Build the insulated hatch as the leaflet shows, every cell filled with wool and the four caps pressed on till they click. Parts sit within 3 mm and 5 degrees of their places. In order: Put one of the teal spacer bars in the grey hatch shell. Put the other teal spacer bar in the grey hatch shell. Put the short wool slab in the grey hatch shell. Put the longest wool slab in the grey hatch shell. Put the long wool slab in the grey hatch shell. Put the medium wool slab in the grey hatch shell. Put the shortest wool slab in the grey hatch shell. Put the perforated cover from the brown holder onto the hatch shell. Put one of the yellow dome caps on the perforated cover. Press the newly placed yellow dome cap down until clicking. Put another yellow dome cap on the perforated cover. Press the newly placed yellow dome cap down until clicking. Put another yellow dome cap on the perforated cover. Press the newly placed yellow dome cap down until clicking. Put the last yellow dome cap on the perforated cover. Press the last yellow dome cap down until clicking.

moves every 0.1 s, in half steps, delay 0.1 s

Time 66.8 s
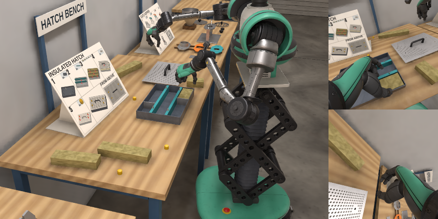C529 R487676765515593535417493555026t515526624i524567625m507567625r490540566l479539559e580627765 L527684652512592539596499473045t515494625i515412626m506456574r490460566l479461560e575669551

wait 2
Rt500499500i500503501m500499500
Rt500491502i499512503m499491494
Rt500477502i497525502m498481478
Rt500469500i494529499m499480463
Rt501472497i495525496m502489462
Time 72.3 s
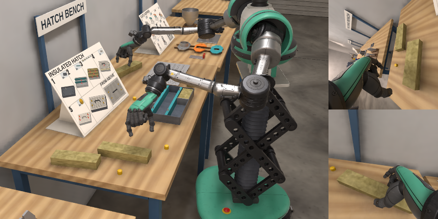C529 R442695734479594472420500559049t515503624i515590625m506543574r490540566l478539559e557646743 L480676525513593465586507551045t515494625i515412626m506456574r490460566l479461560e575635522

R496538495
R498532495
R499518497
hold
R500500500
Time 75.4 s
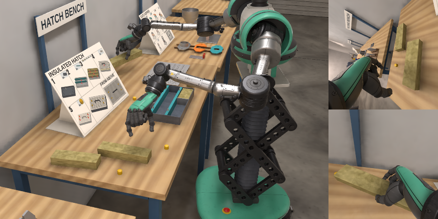C529 R442683734479594472420500560032t515514625i515578625m506545562r490542556l478542551e557643745 L480676525513593465586507551045t515494625i515412626m506456574r490460566l479461560e575635522

R557498478
R585498468e565500548
R599496462e572492552
R607498459e573484550
R607498457e571478546
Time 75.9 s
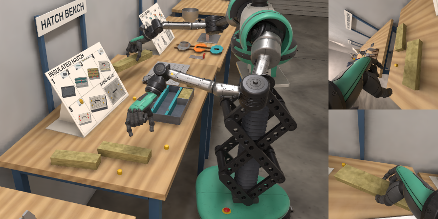C529 R462682726478594473420499560032t515514625i515578625m506545562r490542556l478542551e573642756 L481676525513593465586507551045t515494625i515412626m506456574r490460566l479461560e575635522

R606498458 L500500500
R605496456499498497500
R600494447499496497500
R591494435499494497500
R571492417499492497500
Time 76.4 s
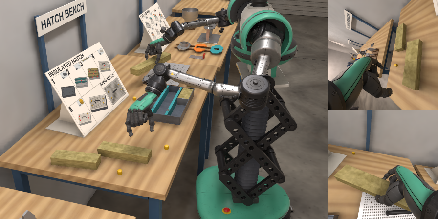C529 R488681713479594472419499558032t515514625i515578625m506545562r490542556l478542551e587635764 L481676525513593465586507551045t515494625i515412626m506456574r490460566l479461560e575635522

R549488404499490497500
R531486394498486499500
R521486391498484499500e456554459
R518490389499484497500e447556450
R516492389497484496500e445554442
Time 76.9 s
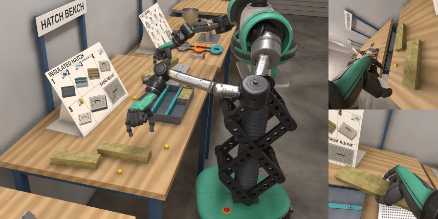C529 R497679686484594469413501549032t515514625i515578625m506545562r490542556l478542551e579647756 L480676525513593465586507551045t515494625i515412626m506456574r490460566l479461560e575635522

R516496389496484495500e446552435
R515500390496486495500e448546432
R513506389495486493500e450540428
R512508391493486492500e453534426
R512512391492484489500e458530426
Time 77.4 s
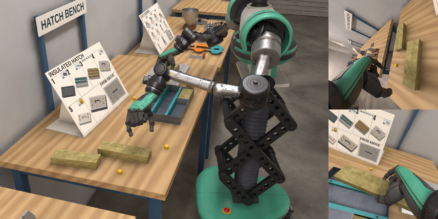C529 R501679657493593464407507537032t515514625i515578625m506545562r490542556l478542551e565658738 L480676525513593465586507551045t515494625i515412626m506456574r490460566l479461560e575635522

R512516396492486489500e464526427
R511522415493488492500
R507528443496492495500
R503522472
hold
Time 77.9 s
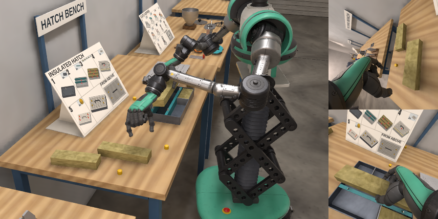C529 R503685638503592460405515528032t515514625i515578625m506545562r490542556l478542551e560663725 L480676525513593465586507551045t515494625i515412626m506456574r490460566l479461560e575635522

R502500501498500499500
hold
hold
hold
R499508502
R498516504
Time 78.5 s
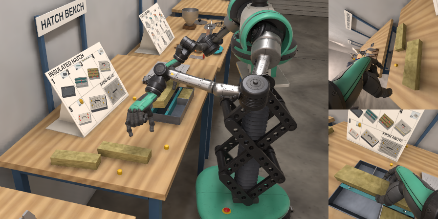C529 R503685638503591459405515528032t515514625i515578625m506545562r490542556l478542551e561663725 L480676525513593465586507551045t515494625i515412626m506456574r490460566l479461560e575635522

R499520502
R500520500497500501500
R500518500
R499512502
R498506504
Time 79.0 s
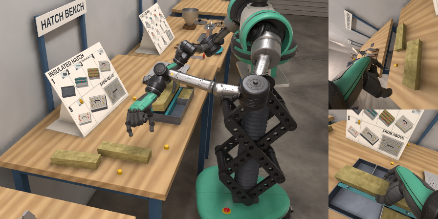C529 R503690638503591458405516527032t515514625i515578625m506545562r490542556l478542551e563664726 L480676525513593465586507551045t515494625i515412626m506456574r490460566l479461560e575635522

R497504505502500501500
R500510504504500509500
R506518501507502517500
R511524497509502518500
R510522494509500516500
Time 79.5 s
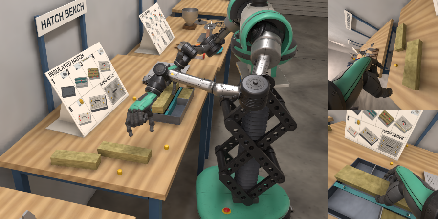C529 R503694639496592462404507528032t515514625i515578625m506545562r490542556l478542551e565666726 L480676525513593465586507551045t515494625i515412626m506456574r490460566l479461560e575635522

R505514496
hold
R500500500
hold
hold
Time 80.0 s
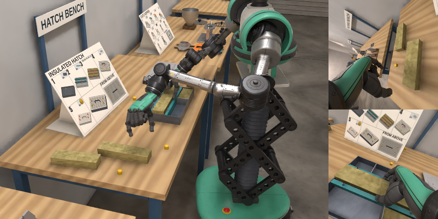C529 R504696638491593465404501528032t515514625i515578625m506545562r490542556l478542551e566666726 L480676525513593465586507551045t515494625i515412626m506456574r490460566l479461560e575635522

Rt501512499i501489499
Rt499500500i500499500
R500500500t500499500i500501500
Rt500499500i500501500
Rt500499500i500502500
Rt500498500i500502500
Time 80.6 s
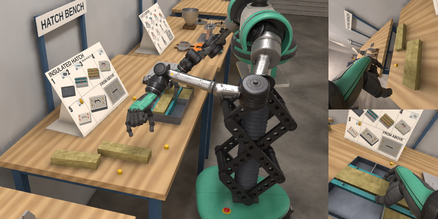C529 R504697638491593465404501528036t515512625i515581626m506545562r490542556l478542551e566666726 L480676525513593465586507551045t515494625i515412626m506456574r490460566l479461560e575635522

Rt500493500i500507500m500499504r500500503l500499503
Rt500494500i500506500m500499506r500499503
Rt500497500m500500506r500498507l501498505
Rm500500506r500499505l500499503
Rm500500506r500500504l500500503
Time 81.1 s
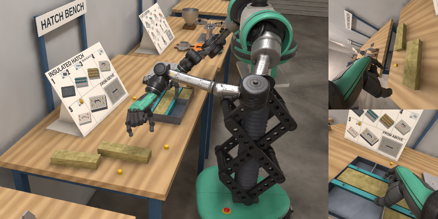C529 R504696638491593465404501528045t515506625i515587626m506544569r490540562l478540555e566666726 L480676525513593465586507551045t515494625i515412626m506456574r490460566l479461560e575635522

Rr500500502l500500502
R500498500r500500502
R500496500r500500502l501500501
R500494500l501500501
R500492500
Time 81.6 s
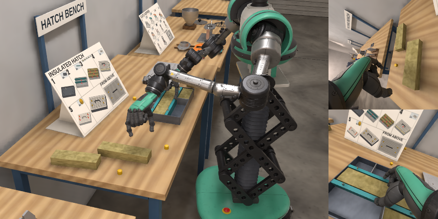C529 R504696638491593465404501528044t515506625i515587625m506544574r490540565l478540558e566666726 L480676525513593465586507551045t515494625i515412626m506456574r490460566l479461560e575635522

R500480500l500499501e488494501
R500462500e484490501
R500450500e481490497
R500446500
R502458501
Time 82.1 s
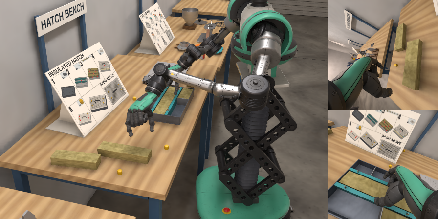C529 R504688638490593465404501528044t515506625i515587625m506544574r490540566l478539559e562664725 L480676525513593465586507551045t515494625i515412626m506456574r490460566l479461560e575635522

hold
R500494500
hold
hold
hold
R499482515503502499500 L496500503504494505500t500502500i500497500
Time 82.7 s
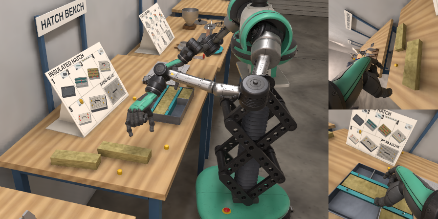C529 R504684638491593465404501528044t515506625i515587625m506544574r490540566l478539559e561664725 L480676525513593465586507551045t515494625i515412626m506456574r490460566l479461560e575635522

R495464536505502498500 L493502505509486509500
R490466567511504497500 L489504508513480514500
R487480593516506495500e504470552 L486506509516476517500
R484488607519508494500e511466560 L485506510518474521500
R483490609520508492500e516464560 L484506509518474521500
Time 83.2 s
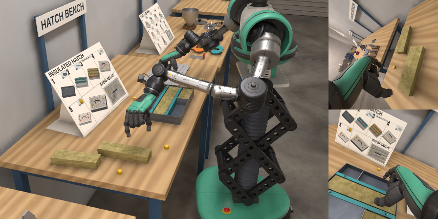C529 R501678657492597475406501533044t515506625i515587625m506544574r490540566l478539559e562658735 L477677527506597478574510566048t515496625i515410626m506456574r490460566l479461560e573639524

R484490607520508492500e518464557 L485506508517474518500
R487490606519508494500e520462556 L485506508517474518500
R486490608519508494500 L485506510518476521500
R484492607517508493500 L485508510518476521500
R484494607518508491500 L486508509517474518500
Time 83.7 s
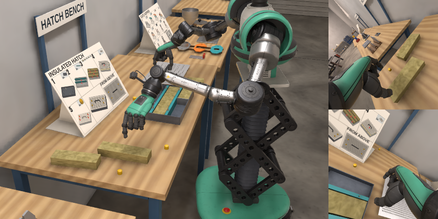C529 R497675685497600491408500540044t515506625i515587625m506544574r490540566l478539559e568648749 L473679530491599494555510583048t515496625i515410626m506456574r490460566l479461560e572644527

R484494607520508492500 L486508509517474518500
R483494609519508494500 L485506510518474521500
R484496607519506494500 L485510510518474521500
R484498607519506494500e526458532 L488518510517476518500
R484500607519508494500e524460528 L488528510517478516500
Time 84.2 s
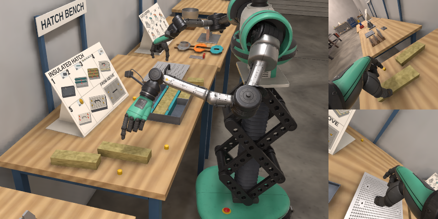C529 R493674714503600508411499545044t515506625i515587625m506544574r490540566l478539559e575639759 L468682533474596506533503594048t515496625i515410626m506456574r490460566l479461560e571649531

R484502607519508494500 L490542506511484513500
R484502607519508494500 L495552504505490507500
R483502609519508494500 L499536502
R483502609519508494500
R484504607519508494500 L500500500
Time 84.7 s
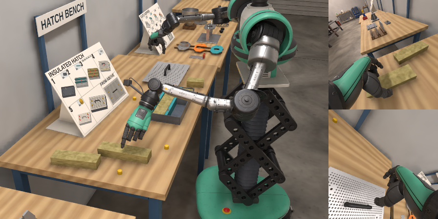C529 R489675743510597524414496551044t515506625i515587625m506544574r490540566l478539559e579631763 L467691534468594508525500597048t515496625i515410626m506456574r490460566l479461560e572653534

R485502605519508494500
R488504591516506495500
R489502573513504498500
R494502542507502499500
R499500515504502500500
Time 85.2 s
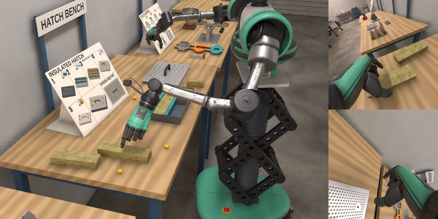C529 R487676764515593534417494555044t515506625i515587625m506544574r490540566l478539559e580630764 L467691534468594508526500597048t515496625i515410626m506456574r490460566l479461560e572653534

hold
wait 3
R501500498
hold
hold
hold
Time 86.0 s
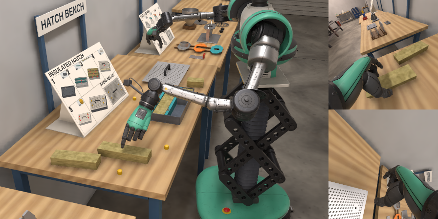C529 R487676764515592535417493555044t515506625i515587625m506544574r490540566l478539559e580630764 L467691534468594508526500597048t515496625i515410626m506456574r490460566l479461560e572653534

L497516501502500501500e501500498
L496532500
L494542499
L493540501
L495536502
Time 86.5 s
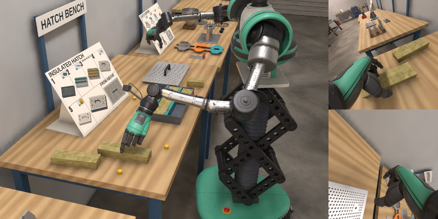C529 R487676764515592535417493555044t515506625i515587625m506544574r490540566l478539559e580630764 L465698534468594509526499597048t515496625i515410626m506456574r490460566l479461560e571655536

L496530503
L499518502
hold
hold
L500498500
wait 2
Lt500495500i500505500
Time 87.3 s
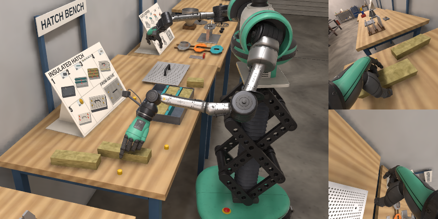C529 R487676764515592535417493555044t515506625i515587625m506544574r490540566l478539559e580630764 L465703534468594509526499597048t515496625i515410626m506456574r490460566l479461560e571656537

Lt500490500i500510500
Lt500489500i500511500
Lt500490500i500511500
Lt500499500i500503500l500500499
Lt501492499i501509499m500500498r500499498l500500498
Lt502483497i502517497m500500497r500500497l501500497
Lt502479496i502520496m500500497r500500497
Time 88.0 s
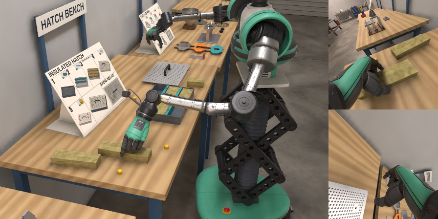C529 R487676764515592535417493555044t515506625i515587625m506544574r490540566l478539559e580630764 L465703534468594509526499597033t515486625i515421625m506456573r490460564l479461559e571656537

L500492500t501477496i502523496m500500497r500500497l501500497
L500476500m500500497r500500497
L500454500m500500497r500500497l500500498
L500436500m500500497r500499497l500500498
L500426500e492478485
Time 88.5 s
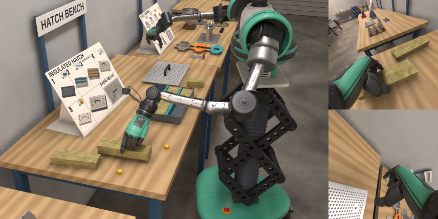C529 R487676764515592535417493555044t515506625i515587625m506544574r490540566l478539559e580630764 L465696534468594509525499597032t515486624i515422626m506456568r490460560l479461555e571655536

L501430498t502477496m500500497r500499498l500499498e491478486
L501450498e493484492
L500476500e495492497
Lm500499498r499499499l500499499
hold
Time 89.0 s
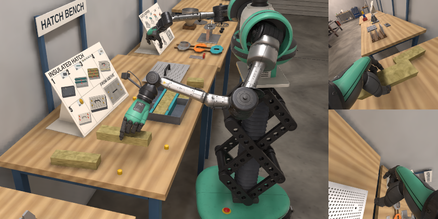C529 R487676764515592535417493555044t515506625i515587625m506544574r490540566l478539559e580630764 L465684534468594509526499597032t515486624i515422626m506456564r490459557l479460552e569651534

hold
Lr500499499l500499499
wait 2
L507496526500510500500
L512492554500522500500
L519488580500532500500
L521486593500536500500
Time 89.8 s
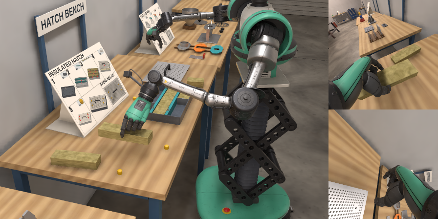C529 R487676764515592535417493555044t515506625i515587625m506544574r490540566l478539559e580630764 L466683541469594512535500594032t515486624i515422626m506455563r490458556l478458551e571652533

L524488601500540500500
L522488600502540501500e508498493
L522488600502540501500
L522486600499540502500
L523488602499542502500
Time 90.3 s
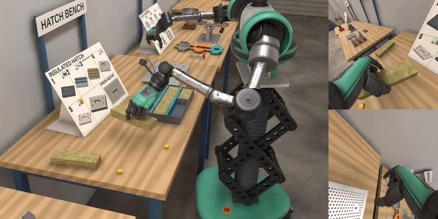C529 R487676764515592535417493555044t515506625i515587625m506544574r490540566l478539559e580630764 L472680568474594522565500576032t515486624i515422626m506455563r490458556l478458551e573652533

L523492602501540503500
L522494600501540503500
L522494600499540502500
L522496600499540502500e484508517
L522498600500540504500e483508518
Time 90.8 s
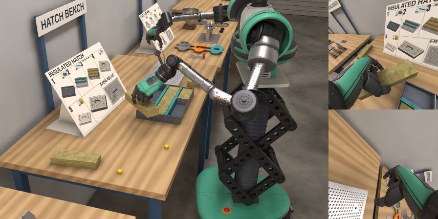C529 R487676764515592535417493555044t515506625i515587625m506544574r490540566l478539559e580630764 L478679594482594529588502548032t515486624i515422626m506455563r490458556l478458551e570655537

L524502601499540506500e482512522
L524504601499540506500e482516526
L522504600499540506500e479516532
L521504602499540506500e478514534
L522508600497540505500e476514537
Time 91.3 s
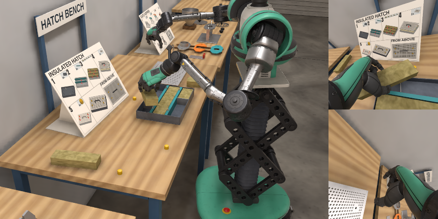C529 R487676764515592535417493555044t515506625i515587625m506544574r490540566l478539559e580630764 L484679621489594533599507514032t515486624i515422626m506455563r490458556l478458551e565659544

L522506600498538508500e475512539
L522508600498538508500
L521510597498538508500
L518522577500530504500
L513532552500520504500
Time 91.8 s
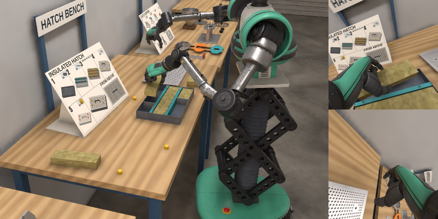C529 R487676764515592535417493555044t515506625i515587625m506544574r490540566l478539559e580630764 L490682647495594533597513479032t515486624i515422626m506455563r490458556l478458551e558662555

L508526524499510502500
hold
hold
hold
hold
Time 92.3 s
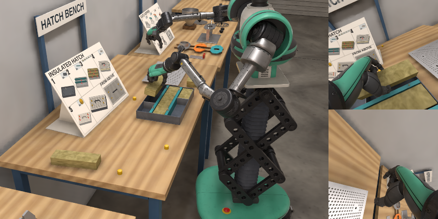C529 R487676764515592535417493555044t515506625i515587625m506544574r490540566l478539559e580630764 L491686651496594533595514473032t515486624i515422626m506455563r490458556l478458551e559663556

L498508499502500501500
L499516497
L500520496
L501518498
L500516500
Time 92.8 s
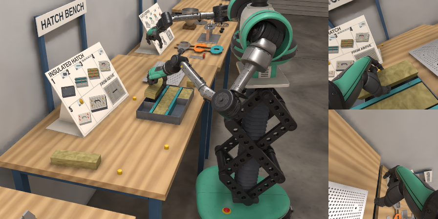C529 R487676764515592535417493555044t515506625i515587625m506544574r490540566l478539559e580630764 L491690651496594534595514473032t515486624i515422626m506455563r490458556l478458551e560664556

L502512501
L504508502
L505504503501500498500
L500510504498500490500
L494518503498500483500
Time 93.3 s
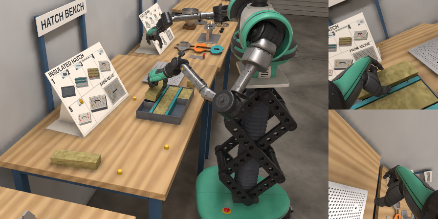C529 R487676764515592535417493555044t515506625i515587625m506544574r490540566l478539559e580630764 L492693651498594534596512473032t515486624i515422626m506455563r490458556l478458551e560665557

L491524500500500479500
L490524497502500483500
L495514497501500489500
L498504499
hold
